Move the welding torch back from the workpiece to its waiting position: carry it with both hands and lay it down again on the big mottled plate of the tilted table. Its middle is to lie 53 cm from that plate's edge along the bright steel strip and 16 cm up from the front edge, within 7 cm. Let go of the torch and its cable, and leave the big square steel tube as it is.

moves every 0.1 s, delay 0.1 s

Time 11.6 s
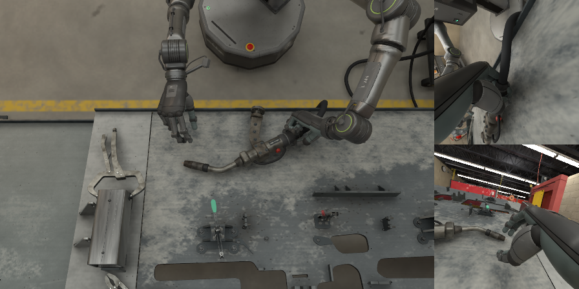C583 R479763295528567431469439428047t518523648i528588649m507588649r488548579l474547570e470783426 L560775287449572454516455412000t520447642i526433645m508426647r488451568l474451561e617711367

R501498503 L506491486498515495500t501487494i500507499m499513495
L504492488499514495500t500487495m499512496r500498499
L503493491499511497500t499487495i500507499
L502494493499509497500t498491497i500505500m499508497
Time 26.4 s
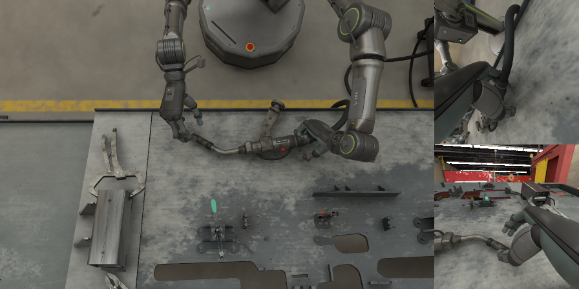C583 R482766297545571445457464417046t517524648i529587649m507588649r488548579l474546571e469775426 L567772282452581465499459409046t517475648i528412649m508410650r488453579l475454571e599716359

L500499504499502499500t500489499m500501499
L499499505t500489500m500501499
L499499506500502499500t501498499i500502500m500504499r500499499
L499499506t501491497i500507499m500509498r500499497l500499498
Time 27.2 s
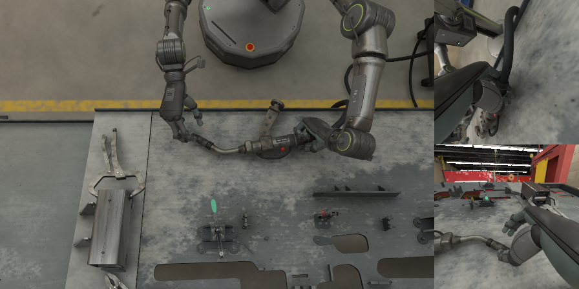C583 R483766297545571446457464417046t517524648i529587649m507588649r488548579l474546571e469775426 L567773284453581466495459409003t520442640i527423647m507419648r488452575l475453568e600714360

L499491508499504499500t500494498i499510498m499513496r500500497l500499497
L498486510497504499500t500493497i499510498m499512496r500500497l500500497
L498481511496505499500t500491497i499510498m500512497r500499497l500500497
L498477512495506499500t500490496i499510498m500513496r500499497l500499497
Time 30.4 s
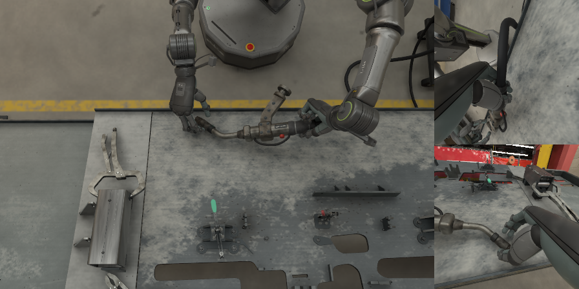C583 R489776306541581457455477414042t518526648i529585649m507585649r488548579l475546571e472783426 L565757292449577462476445420004t519446645i528428648m509421651r488449567l474450561e608703371

R503509497
R501504499 Lt500501500
hold
R500500502
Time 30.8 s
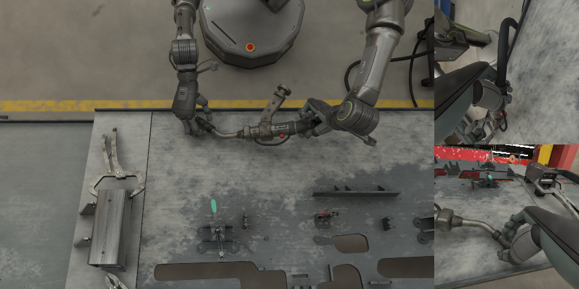C583 R490780304541580457455477414041t518526648i529585649m507585649r488548579l475546571e474784426 L565757292449577462476445420006t519447646i528427649m509420651r488449567l474450561e608703371

Lt500498500i499504499m498511496
Rm500502501 Lt500497499i499505499
hold
R500500501500499501500t500503500i500497500m500498501 L501494504
R501500499498498504500t500506500i500493500m500494500 L500492505500500500500t499500500i500504499
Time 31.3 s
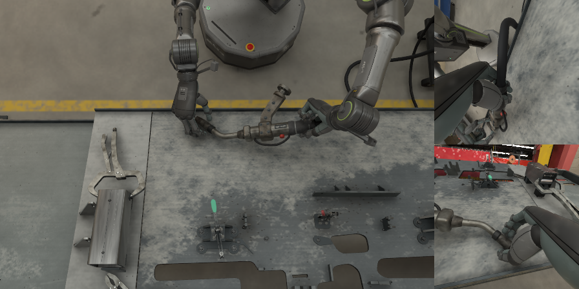C583 R490780304541580457455477414041t518526648i529585649m508585649r488548579l475546571e474784426 L565757292449577462476445420005t519446645i528427649m508421651r488449567l474450561e608703371

R501499497497498506500t500509500i500490500m500491500 L499489506498499501500m499510496
R501498495497498507500t500510500i500489500m500489500 L499487507497498501500
R500497494498498505500t500499500m500493501 L499486507497497501500
R500497494499498503500t501508498i499498499m500501500r500500499l500500499 L499486507497497501500i499503499
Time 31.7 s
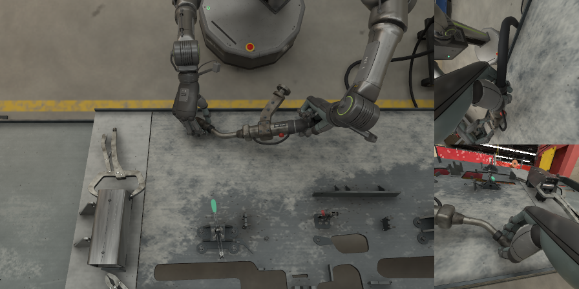C583 R490779302537582455459471414025t518531649i529575650m508573648r488548579l475546571e475783426 L565755293449576459478442421005t519447645i528428649m509420652r488449567l474450561e610702373

R499497495499499502500t502522493i498494497m500500498r500500496l500501497 L499488506498498501500t500501500
Rt503536487i498490495m499496496l501500497
Rt502531489i498487495m499493497r500500496l501501497
Rt500523491i498481493m499491497r500500497l501501497 L501498503t500498499i500504499
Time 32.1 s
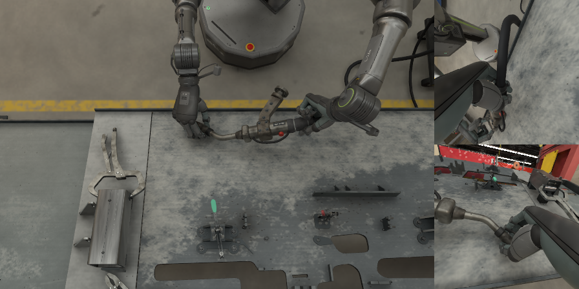C583 R490779299535582456460470413010t521545644i528574648m507570645r488548575l475547568e475779425 L564753293450574454481439423006t518447645i528427649m509421652r488449567l474450561e613701376

Rt498514495i498483495m500492498r500500497 Lt500497499i500505499m499510496
Ri498484495r500500497l500500497 Lt500496499m499510496
Rt498515494i498484495m500496499r500501497l500500497 Li499505499m499510496
Rt499518493i498484495m500496499r500501497
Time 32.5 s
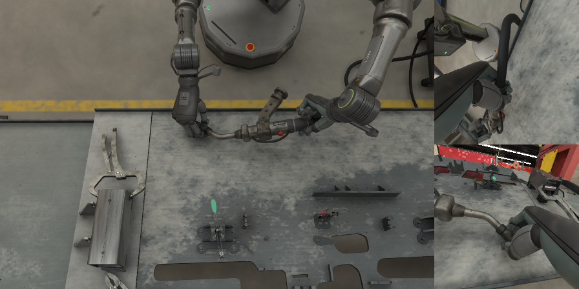C583 R489780299535582455460470413000t520549644i527568647m507562643r488548572l475548564e475779425 L564754293450573455481439423002t519445645i528428648m509423651r488449567l474450561e613702375

Ri498484495m500496499r500501497l500501498 Lt500499500i499504499m499509496
Rt498518493r500501497l500501498 L501495504t500502501i500503500m499508497
Rt498517494i498487496m500498500 Lt500503501i500502500m499507497
Rt497515495i499489497m500499500r499501498l500501499 Lt500503501
Rt497512496i499490497m500501501r499502499 Lt499504501r500500501l501501501
Rt496509497i499491497 Lt499511502i500504500m499508498r500503508l501503507
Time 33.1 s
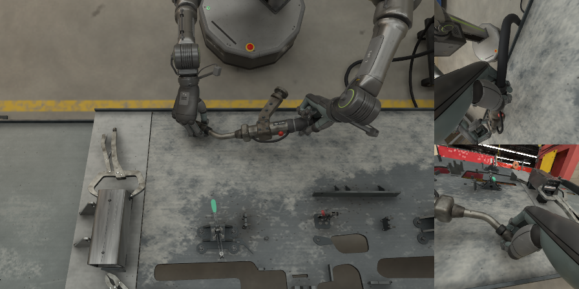C583 R489779299535582455460470414000t520548645i528569648m507559644r488550567l474549561e475779425 L564754293449574455481440423005t519447646i528427649m508423651r488449567l474450561e614702375

R501496504t496506498i499493498m500503501 Lm499510497
R502495505t496504499i499494498m500503501 Li500506500m499511497
Rt496502499i500495499m500504502 Lm499512496r500500502l500500502
R501495505t496502499m500503502 Li499507499m499512496r500500502l500500502
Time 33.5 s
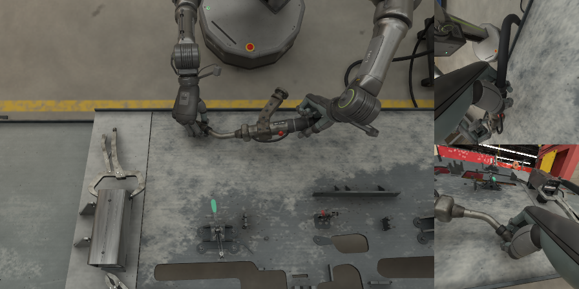C583 R489779299535582455460470414002t519546646i527569648m507562645r488551567l474549561e475779425 L564754293449574455481440423014t518457648i529427650m508424651r488452574l475453567e614702375

Li499507498m498512495r500500502
Lr500500502l500500502
Li499506498m498512495r500500502l501500502
Rt498507498i499494498m500499500 Lr500500502
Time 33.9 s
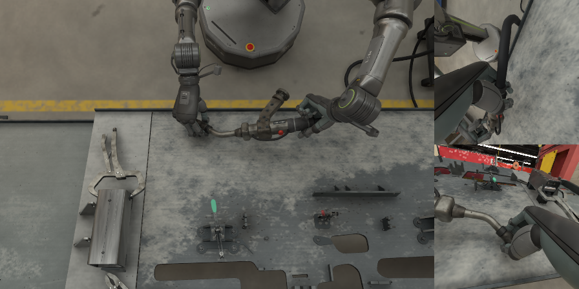C583 R490779300535582455460470413006t517542647i528568649m507565647r488551567l474549561e475779425 L564754293449574455481440423011t518458648i528431649m507427651r488452577l474453570e613702375

R500494504499499500500t499508498 L502494503500500500500m499512494
R501489504498498499500 L505494501499499500500m500513493
R504483503496497496500 L509492497498498501500
R507480501495495494500 L514491493499497500500i499503500
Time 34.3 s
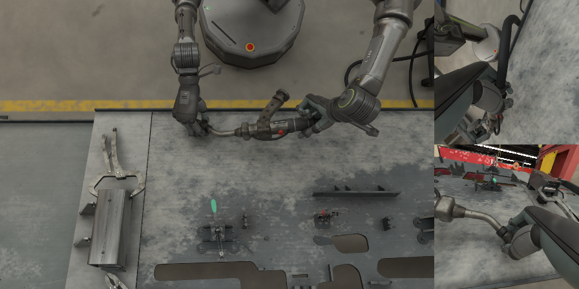C583 R490778300536582455460470413005t516543647i528568648m507564647r488551567l474549561e475779425 L565754293450573454481439423010t518458648i528432649m507428650r488452578l475453571e614702376

R510480498493494491500t499507498 L518490488499497500500
R512481495492493489500t499506498i500495499m500501500 L521492485500497500500i499503499
R513485493491493488500i500496499 L522497482501497499500
R514489492490492487500t499506499 L524503480502496499500m499507497
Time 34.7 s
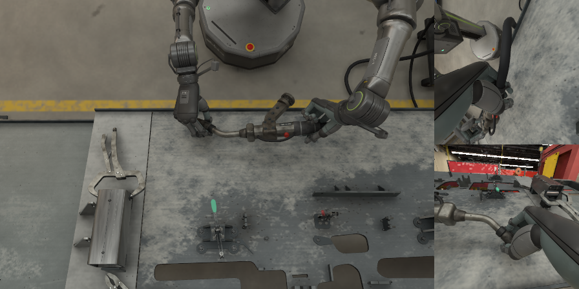C583 R493772298546575452462467413006t517542647i528568649m507564647r488551567l474549561e474777425 L569752288451572451485437424008t518458648i528430650m508434647r488452578l475453571e615703374

R514493493490492488500t499505499 L524511480503496498500i500504499m499505498
R513498495491493489500 L523518481504497498500m499503499
R512501497493495491500 L522523484504498498500m499502500
R511505500494497492500 L519525488505498498500m499501500
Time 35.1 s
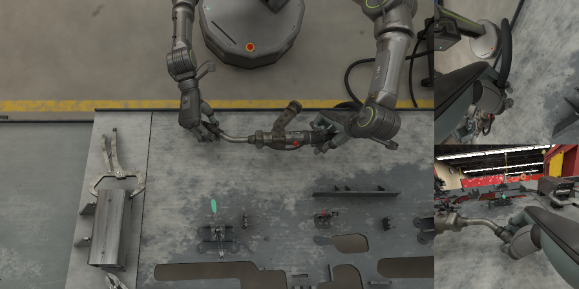C583 R499770294559563450465464414008t518542647i528570649m507565647r488551567l474549561e475774425 L577756281453573450488439422008t518458648i528429649m507436646r488452578l475453571e612708369

R509507502 L516524491505498498500m499500500
R507510503t497506498 L513521494505499497500i499506498m500499500
R504509502 L509516496505499497500i499507498r500501502
R502508502 L505510499505500497500m500499500
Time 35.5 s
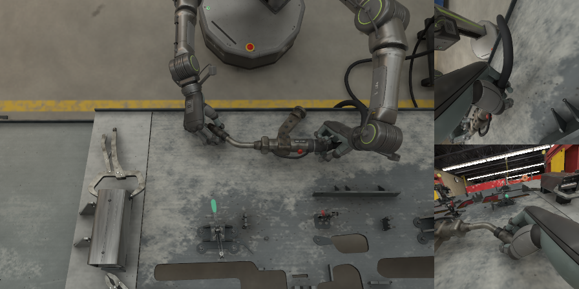C583 R503773292564557449465462414010t519540648i528571650m507565647r488551566l474549561e476777425 L582765276455576453490443419009t518458648i529428650m506434648r488452578l475453571e609713363

R500504503498500499500t496509497i499491497m500499500 L503504501m500499501
R499501505t497511497i499490497 Li498508498m501498501
Rt497512497m500498500 Li498509498m501498501
hold
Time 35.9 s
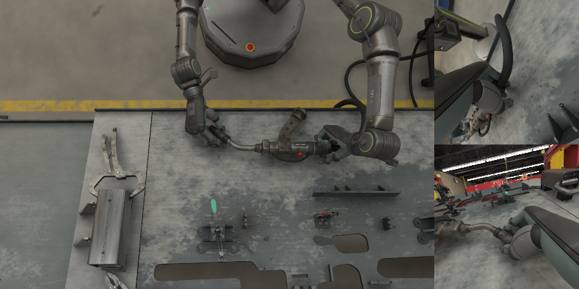C583 R504776291564556448464462415009t519541647i528571650m507564647r488551566l474549561e477777425 L582768275456578456489446417010t518458648i529428649m507432648r488453578l475453571e606716360

Rt496511497m500498499 Li498510498r499499501
Rt496509497m500499499
R500498505t497506499i499492498m500500499 L502498503
Rt499502499i500497499m500500501 Li498510497
Rt501500500i500501500m500501501
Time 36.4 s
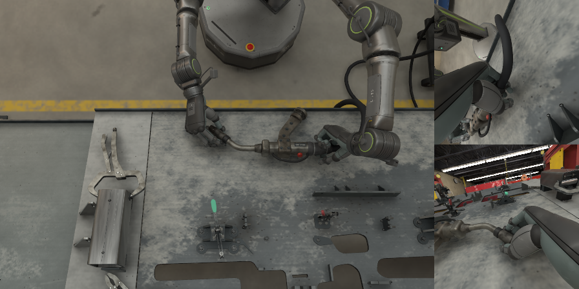C583 R504776291564556448464462415009t519541648i528572650m507563646r488551567l474549561e478777425 L583768275456578455489446417010t518458648i528429650m507431649r488452578l475453571e606716360

Rt500500499m500502501 Li499510497
R500498506t499500500 Lr500500501
Ri500498499m500503501 Lr501500500
Rt499500500i500500499m500506502
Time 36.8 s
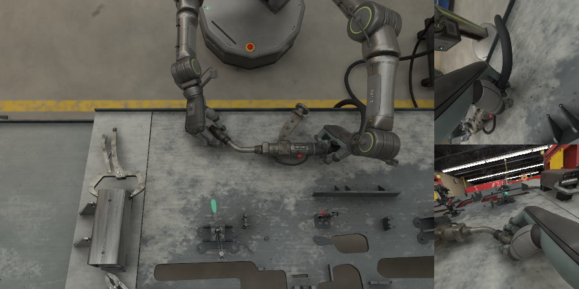C583 R504776291564556448464462415015t520538648i528577651m507563646r488551567l474549561e477777425 L583769275456578455489446416010t518458648i529430649m507431649r488452579l475453571e606716360

Rt498496499i500504498m500514502r500499502l500499502 L501497504501501499500r500500499
R500498505500499500500t498491499i500505497m500520502r501496504l500499504
Rt498490499i500509498m500522501r500498507l501497505 Li498510497
Rt498486499i500509500m500515501r500499504l501498506
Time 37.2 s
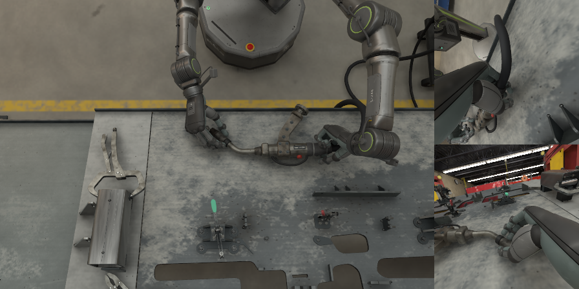C583 R504776291565555447464461415029t519531648i528580649m507577648r488549569l474549563e477778425 L583769275456578455489446417010t518458648i529431649m507430649r488452579l475453571e606716360

Rt500493500m500505501r500500503l500500504
Rt500499500i500502501m500499500r500500502l500501503 Li497509497
Rr500500502l501500502
Rr500500502l501500502
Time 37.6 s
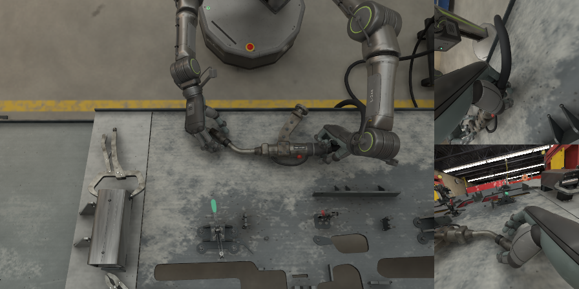C583 R504776291565556448464462415051t518521647i528589649m507590649r488548574l474547568e477777425 L583769275456578456489446417009t518458648i529431649m507430649r488452579l475453571e606716360

Rr500500502
Rr500500503l500499501 Li499508497
hold
R500498505
R495499509500501500500r500500501 Li499507498
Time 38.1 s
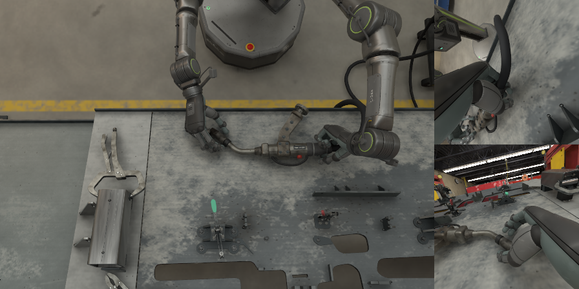C583 R504776291565556448464462415049t518522648i528589649m507589649r488548578l474546571e477777425 L583769275456578456488446417009t518458648i528432649m507430649r488452579l475453571e606716360

R490500515500502501500
R482500521501503502500
R478499525501504502500 L502497503i499507498
R474495528502505503500 L505497503501499499500
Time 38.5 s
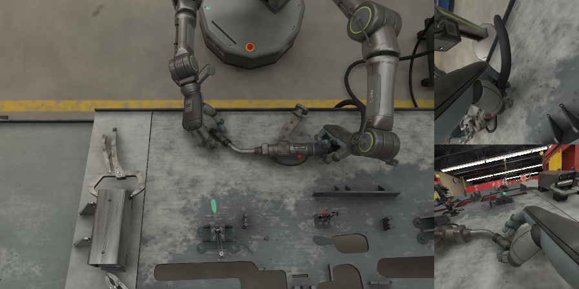C583 R501776294563557447463462415049t518522648i528589649m507589649r488548579l474546571e475786426 L583769275456578456488446417009t518458648i528431649m507430649r488452579l475453571e606716360

R474491530502505503500 L509498503501497499500
R475485531502505503500 L515498503502495499500
R478481530502505503500 L521498504502493499500
R482479526502505503500 L526497504502490499500
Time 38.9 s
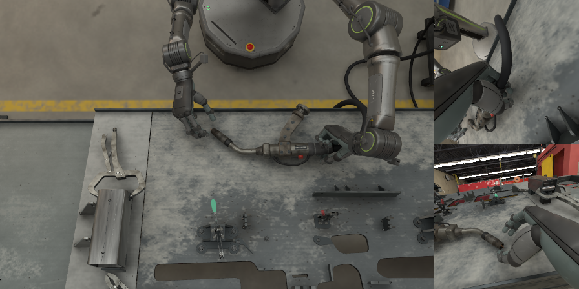C583 R491774304558560444459462417049t518522648i528589649m507589649r488548579l474546571e471798428 L584769275458578454491446416009t518458648i528431649m507430649r488452579l475453571e607716360

R486478522502504503500 L530498505502489500500i499506498
R490480517502503502500 L532498506503488500500i499506499
R493483513502502502500 L533499506503488500500
R497489508 L533499507503487499500
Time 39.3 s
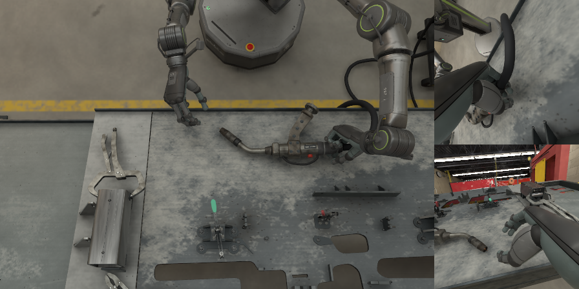C583 R486768311553562442455463419049t518522648i528589649m507589649r488548579l474546571e468800429 L593769275463579451502448415010t518458648i528431649m507430649r488452579l475453571e614717361

L532499508503487499500i498507498
L532500509503487499500
L530500510504488500500
L527500510503489500500
